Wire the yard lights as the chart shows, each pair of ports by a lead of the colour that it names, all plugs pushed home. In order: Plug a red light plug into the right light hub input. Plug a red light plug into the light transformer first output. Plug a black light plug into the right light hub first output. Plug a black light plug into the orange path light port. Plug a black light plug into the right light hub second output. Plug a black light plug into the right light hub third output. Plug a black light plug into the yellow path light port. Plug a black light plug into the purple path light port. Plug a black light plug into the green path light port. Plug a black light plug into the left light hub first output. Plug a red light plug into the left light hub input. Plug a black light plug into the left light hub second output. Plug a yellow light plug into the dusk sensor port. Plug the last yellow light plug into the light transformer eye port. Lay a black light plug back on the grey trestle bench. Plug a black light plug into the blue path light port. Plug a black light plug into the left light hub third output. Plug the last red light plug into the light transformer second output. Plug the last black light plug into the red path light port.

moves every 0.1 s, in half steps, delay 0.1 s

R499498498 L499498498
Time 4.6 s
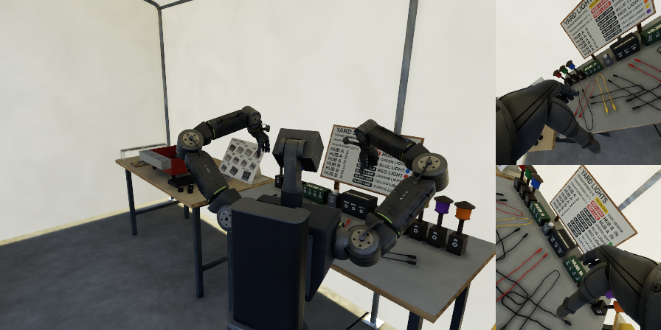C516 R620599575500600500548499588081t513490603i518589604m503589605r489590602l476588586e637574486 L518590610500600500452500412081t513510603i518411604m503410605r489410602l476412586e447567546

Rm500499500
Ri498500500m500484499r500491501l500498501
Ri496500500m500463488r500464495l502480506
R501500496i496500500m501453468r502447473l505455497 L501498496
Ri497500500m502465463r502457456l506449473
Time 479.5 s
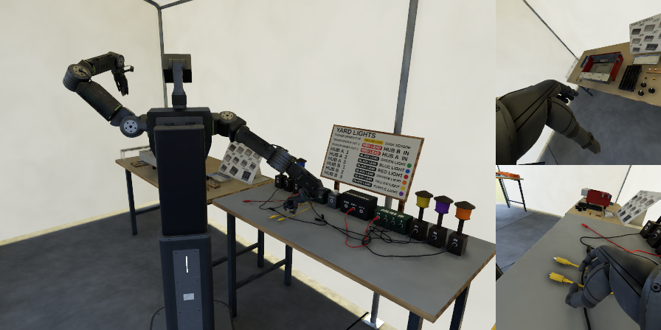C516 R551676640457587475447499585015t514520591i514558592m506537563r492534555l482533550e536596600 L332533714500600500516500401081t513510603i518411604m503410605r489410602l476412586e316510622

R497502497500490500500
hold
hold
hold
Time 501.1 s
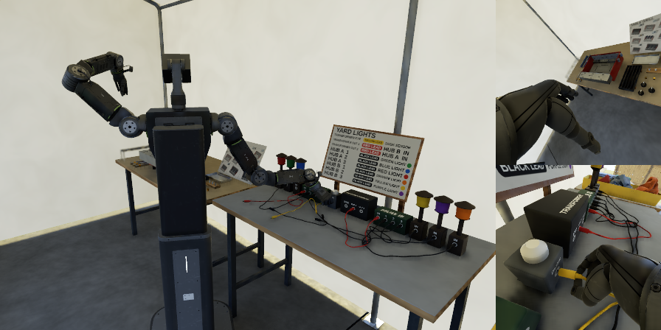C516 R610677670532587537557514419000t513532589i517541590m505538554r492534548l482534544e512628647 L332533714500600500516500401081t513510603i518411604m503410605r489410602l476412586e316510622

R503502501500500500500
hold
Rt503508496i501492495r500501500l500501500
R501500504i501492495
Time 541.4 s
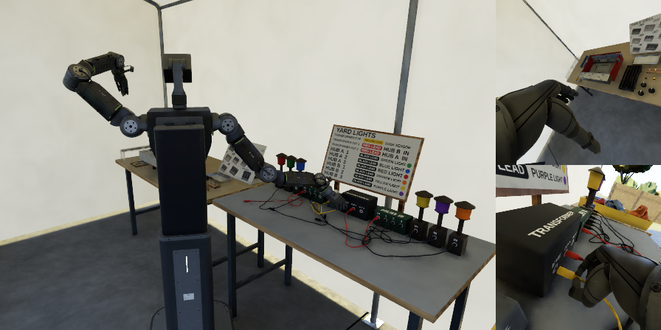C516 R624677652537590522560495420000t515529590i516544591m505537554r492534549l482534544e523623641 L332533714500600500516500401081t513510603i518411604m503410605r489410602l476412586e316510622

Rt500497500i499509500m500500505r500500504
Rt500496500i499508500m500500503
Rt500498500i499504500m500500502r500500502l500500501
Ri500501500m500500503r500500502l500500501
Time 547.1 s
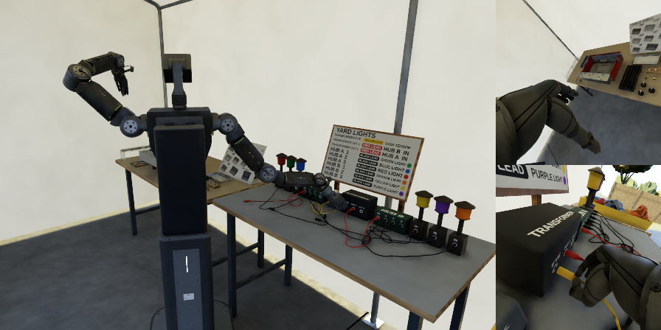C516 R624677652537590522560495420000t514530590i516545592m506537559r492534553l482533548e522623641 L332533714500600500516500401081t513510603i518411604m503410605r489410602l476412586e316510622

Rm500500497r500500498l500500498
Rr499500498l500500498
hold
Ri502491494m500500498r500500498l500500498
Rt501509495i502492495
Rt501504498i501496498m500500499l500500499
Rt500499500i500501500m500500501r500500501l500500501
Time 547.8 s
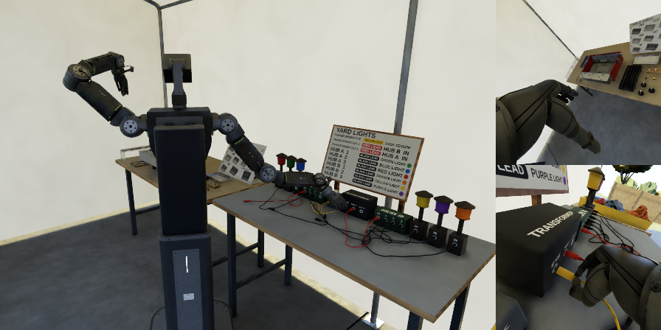C516 R624677651537590522560495420000t514530591i516545592m506537555r492534549l482533544e522623641 L332533714500600500516500401081t513510603i518411604m503410605r489410602l476412586e316510622

hold
Rt500498500i500502500
Rt500497500i499503500
Rt500495500i499507500m500500502r500500501l500500501
Rt500497500m500499504r500500502l500499502
Rt500499500m500500505
Rm500500505r500500502l501499502
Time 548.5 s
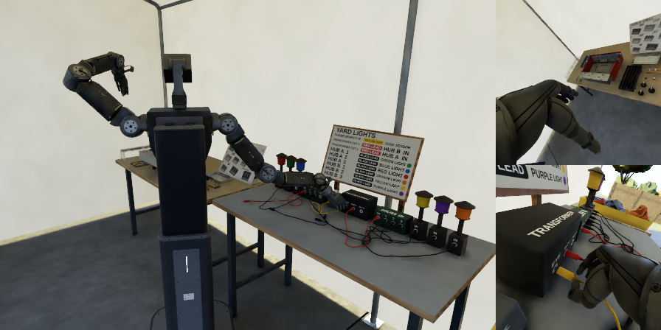C516 R624677652537590522560495420006t514525591i515551592m506537557r492534551l482533546e522623641 L332533714500600500516500401081t513510603i518411604m503410605r489410602l476412586e316510622

Rl500500501
R499502498r500500502l500500501
R499506496l500500502
R499506498r500500502
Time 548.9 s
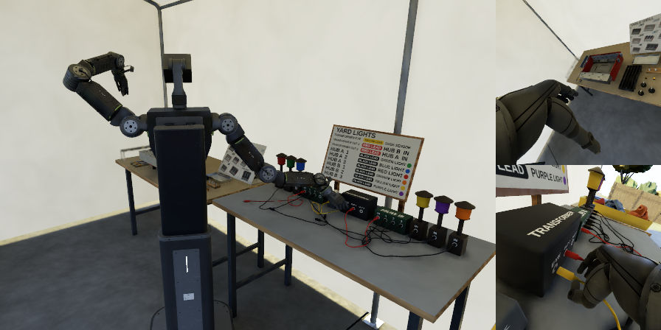C516 R624677651537590522560495420006t514526591i515553592m506537562r492534553l482532548e522623641 L332533714500600500516500401081t513510603i518411604m503410605r489410602l476412586e316510622

hold
hold
Rr500500501l500501501
Rt500504500i500496500
Ri501495500
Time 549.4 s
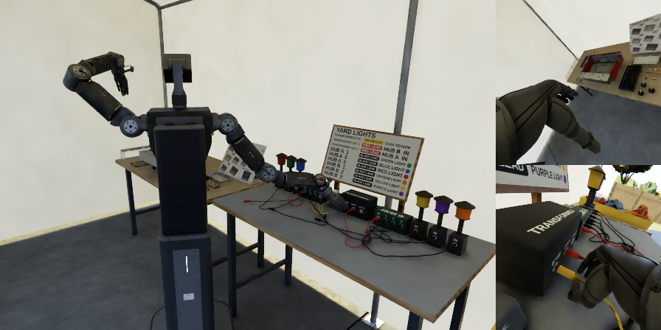C516 R624678652537590522560495420006t514526591i515553592m506537562r492534555l482532550e523623641 L332533714500600500516500401081t513510603i518411604m503410605r489410602l476412586e316510622

Rt501504500i501494500
Rt501503500i501494500
Rt500498500i500495500
Rt500500498i500498498
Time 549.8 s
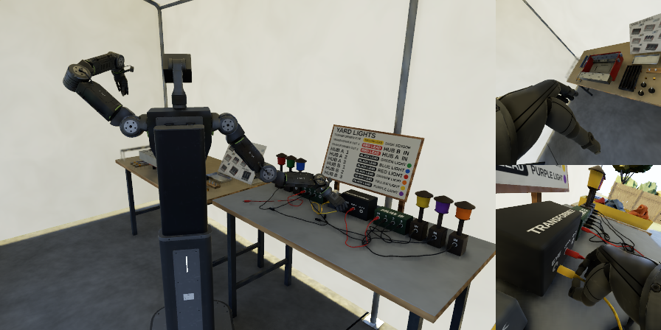C516 R624678652537590522560495420000t515529591i516547592m506537562r492534555l482533550e523623641 L332533714500600500516500401081t513510603i518411604m503410605r489410602l476412586e316510622

Rt500506497i501493496m500500498r500500498l500500498
Rt501511495i502491494m500500497
Rr500500497l501500498
Rm500500497l501500498
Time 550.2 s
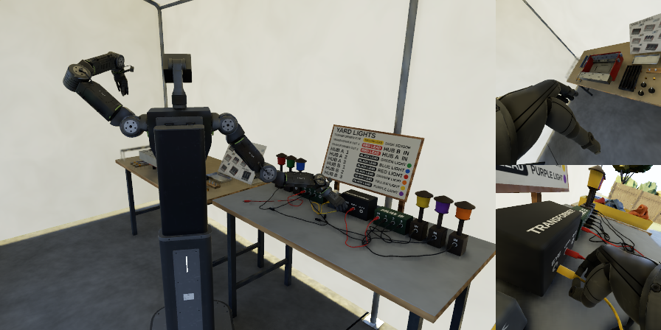C516 R624678651537590522560495420000t514530590i516544591m506537560r492534554l482533549e523623641 L332533714500600500516500401081t513510603i518411604m503410605r489410602l476412586e316510622

Rr500500498
Rm500500497r500500498l500500498
Rr500500498l500500498
hold
Rm500500498r500500498l500500498
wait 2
Rm500501498r499501499l500501499
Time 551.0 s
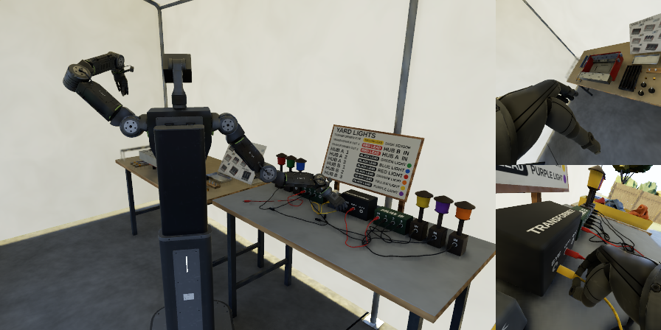C516 R624678651537590522560495420000t514530590i516544591m506537553r492534549l482534544e523623641 L332533714500600500516500401081t513510603i518411604m503410605r489410602l476412586e316510622

R500498500
R500496500
hold
Ri502491495r500501499l500501499
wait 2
R499496498
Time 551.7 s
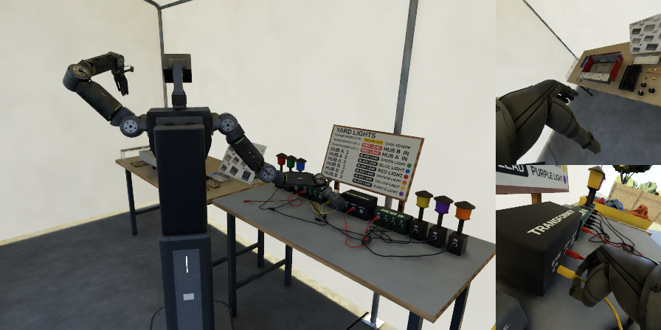C516 R624678652537590522560495420000t514530590i516544591m506538553r491535548l482535543e523623641 L332533714500600500516500401081t513510603i518411604m503410605r489410602l476412586e316510622

R499494496
hold
R499494498
R499494498
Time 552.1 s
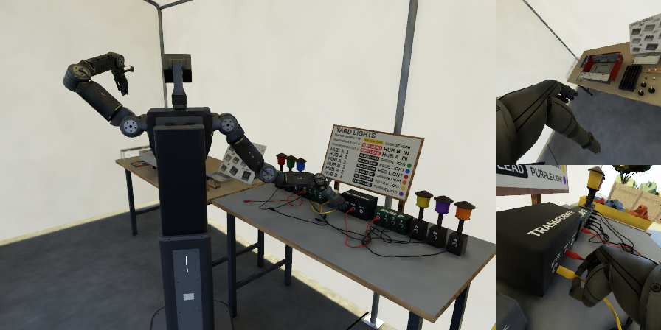C516 R624677651537590522560495420000t514530590i516544592m506538553r492535547l482535543e522623641 L332533714500600500516500401081t513510603i518411604m503410605r489410602l476412586e316510622

hold
hold
hold
Rt502510495r500501499
R502498499
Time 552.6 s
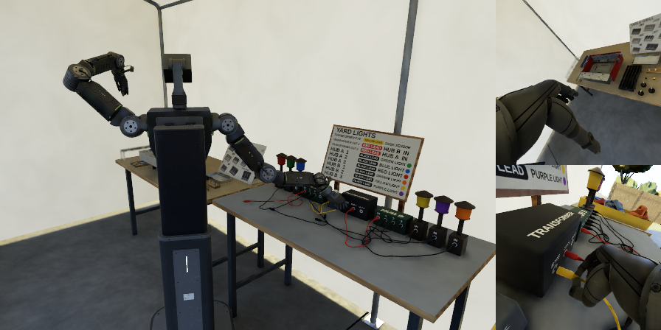C516 R624677651537590522560495420000t514530590i516544592m506538553r492535547l482535543e522623641 L332533714500600500516500401081t513510603i518411604m503410605r489410602l476412586e316510622

R505498503
R508496504
R508496506
R509496508
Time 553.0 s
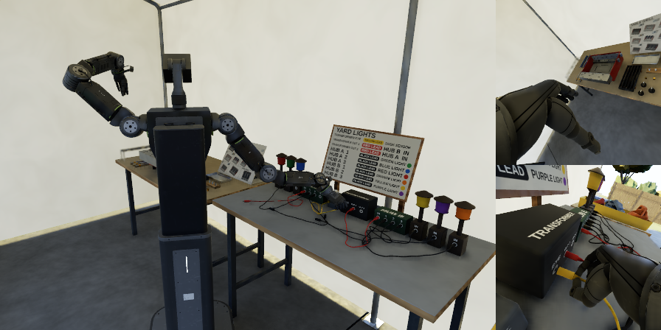C516 R624676652537590522560495420000t513530590i516544592m506538553r492536547l482535543e523622641 L332533714500600500516500401081t513510603i518411604m503410605r489410602l476412586e316510622

R509496508
R511496507
R511498509
R512496511
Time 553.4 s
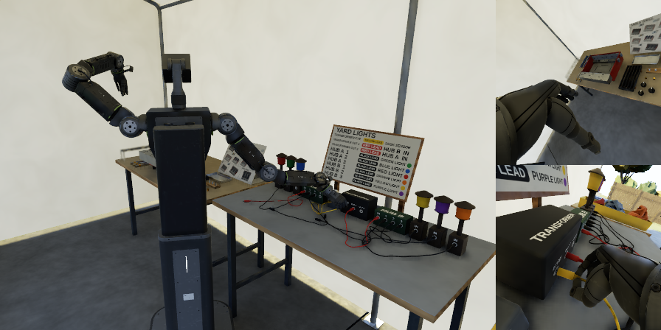C516 R625676652536591522560495420000t513530590i516544592m506538553r492536547l482535543e524621641 L332533714500600500516500401081t513510603i518411604m503410605r489410602l476412586e316510622

R513496515
R515494514
R517494515
R503504501
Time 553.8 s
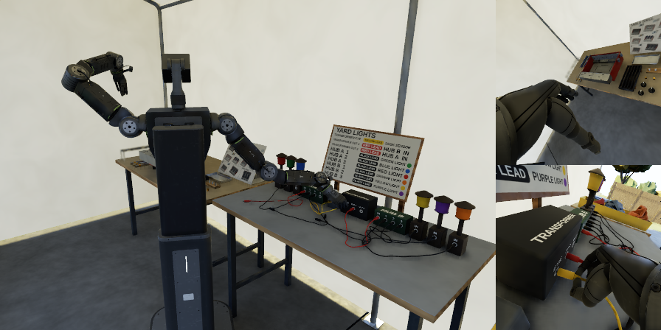C516 R625676652536591522560495420000t513530590i516545592m506538553r492536547l482535543e524621642 L331533713500600501516500401081t513510603i518411604m503410605r489410602l476412586e316510622

R501504502
hold
hold
hold
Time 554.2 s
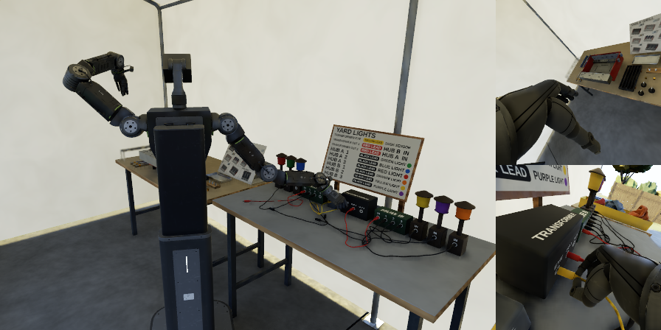C516 R625676652537590522560495420000t513530590i516545592m506538553r492536547l482535543e523622641 L332533714500600500516500401081t513510603i518411604m503410605r489410602l476412586e316510622

hold
R503498503
R506498505
R509496508
R511498509
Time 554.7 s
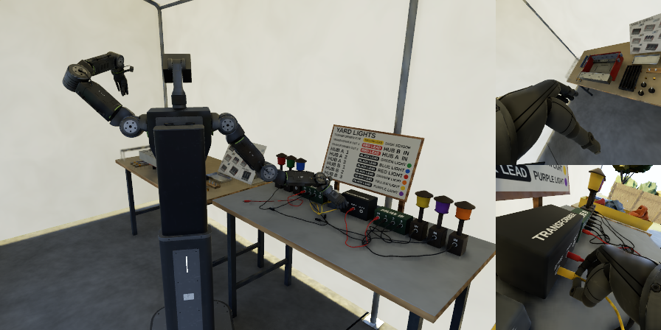C516 R625676652536591522560495420000t514530590i516545592m506538553r492536547l482535543e524622642 L332533714500600500516500401081t513510603i518411604m503410605r489410602l476412586e316510622

R511498509
R511498509
R512498511
hold
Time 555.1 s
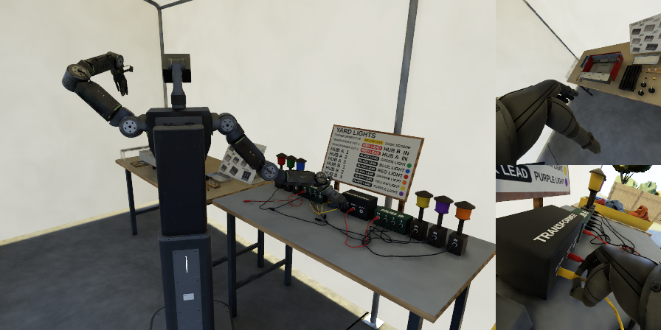C516 R625676653536591522560495420000t513530590i516545592m506538553r492536547l482535543e525621642 L332533714500600500516500401081t513510603i518411604m503410605r489410602l476412586e316510622

R514498512
R517498514
R517498515
R503504503500500500500
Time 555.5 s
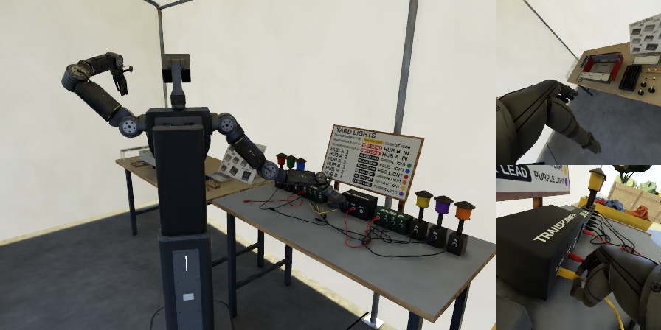C516 R625676653536591522560495420000t513530590i516545592m506538553r492536547l482535543e525620642 L331533713500600500516500401081t513510603i518411604m503410605r489410602l476412586e315510622

hold
hold
hold
hold
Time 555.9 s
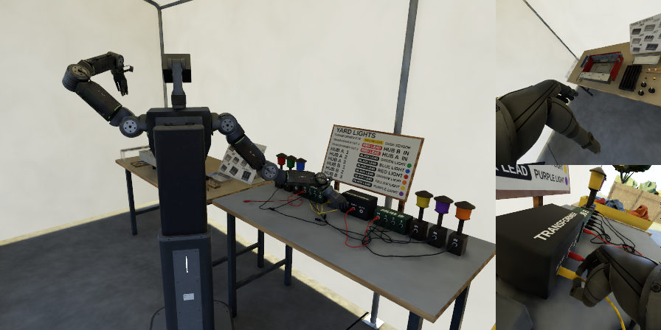C516 R625677653536591522560495420000t513530590i516545592m506538553r492536547l482535543e525621642 L332533714500600500516500401081t513510603i518411604m503410605r489410602l476412586e316510622

hold
R500500500
R497500497
R494500495
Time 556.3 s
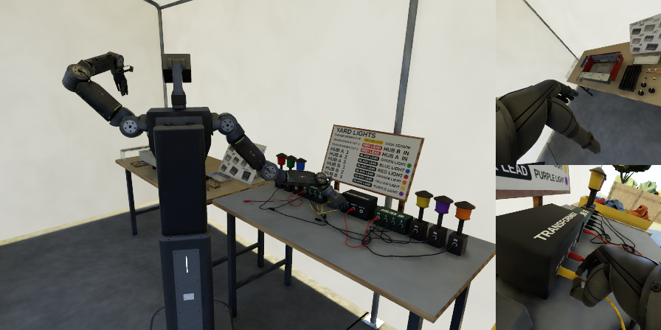C516 R625677653536590522560495420000t514530590i516544592m506538553r492536547l482535543e524621642 L332533714500600500516500401081t513510603i518411604m503410605r489410602l476412586e316510622

R494500495
R494500495
hold
hold
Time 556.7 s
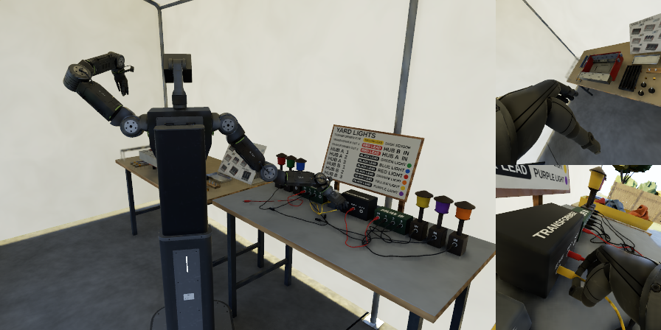C516 R625677652536591522560495420000t515530590i516544592m506538553r492536547l482535543e524622642 L333533715500600500516500401081t513510603i518411604m503410605r489410602l476412586e316510622

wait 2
Rt501508496i502493495m500500501r500500501l500500501
Rt500501499i500501498m500499504r500498502l500500502
Rt499493501i499511500m499499507r500499505l500499504
Rt499490500i498514500m499501506r500499507l500498504
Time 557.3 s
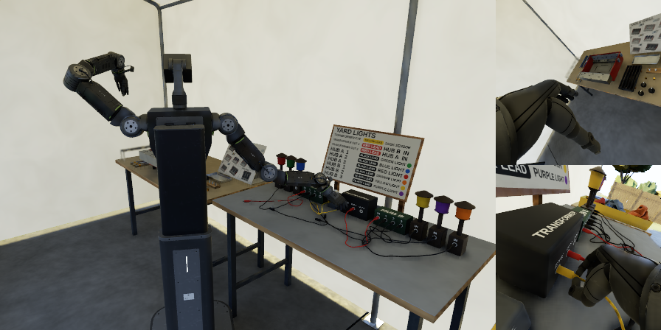C516 R625677652536591522560495420000t515530590i516546591m506537555r492535548l482535544e524622641 L333533715500600500516500401081t513510603i518411604m503410605r489410602l476412586e316510622

Rt499490501i499513501m500500502l500499503
Rt499495500i499506500m500500502r500500504
R499498498m500499503l500500501
Rl501499503
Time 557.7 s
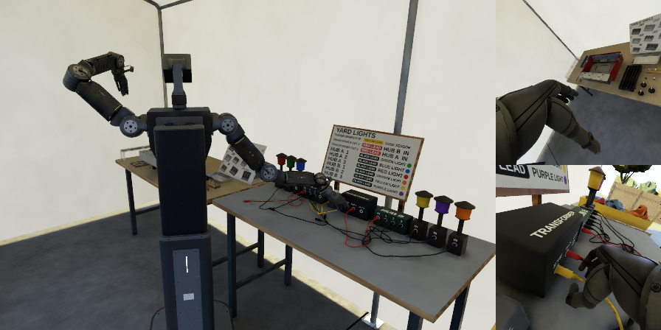C516 R624677652536591522560495420015t514520591i514559591m505537560r492534555l481534548e523622641 L332533714500600500516500401081t513510603i518411604m503410605r489410602l476412586e316510622

R499490496
R498478494l500500501
R493464492
R486456490
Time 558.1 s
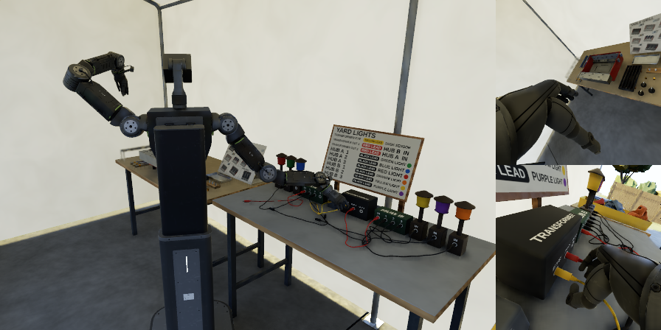C516 R624675652536591522560495420015t514520591i514559591m505536562r492534556l482533550e523622641 L332533714500600500516500401081t513510603i518411604m503410605r489410602l476412586e316510622

R484460488l501500500
R489474493
hold
hold
